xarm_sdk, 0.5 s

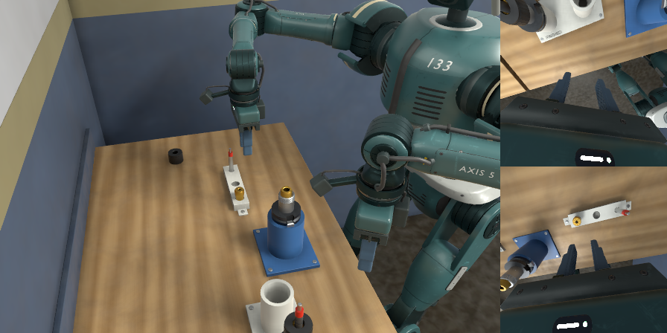R 429 -182 167, 0 0 -100, -27 -96 0, 28. L 432 261 222, 0 0 -100, -73 -69 0, 47. Base. Camera 815 621 761, -36 -72 -59, -89 46 -3
right.set_servo_cartesian([429.2, -181.7, 166.5, -179.8, 0.0, -15.6])
right.set_gripper_position(213)
left.set_servo_cartesian([432.1, 260.9, 222.4, 180.0, 0.1, -46.7])
left.set_gripper_position(363)
base.move(0.0, 0.0, 0.0)

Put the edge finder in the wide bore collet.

right.set_servo_cartesian([424.7, -281.9, 120.3, -179.9, 0.0, -15.6])
